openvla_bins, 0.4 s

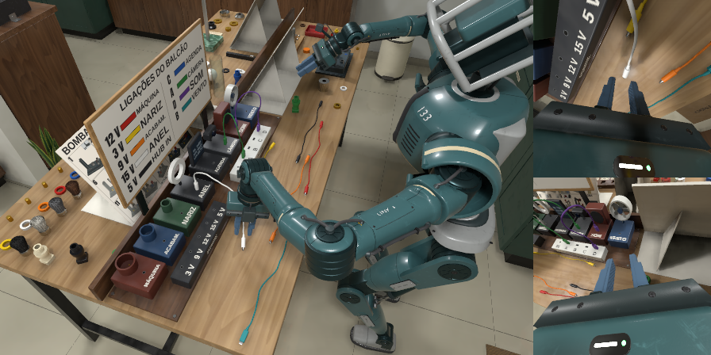R 122 -385 1281, -79 47 39, -10 -73 68, 27. L -64 145 982, -18 77 62, 98 9 16, 25. Base. Camera 886, 0 -68 -73

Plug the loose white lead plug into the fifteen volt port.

128 128 128 128 128 128 62 128 146 146 128 126 128 57 128 128 128
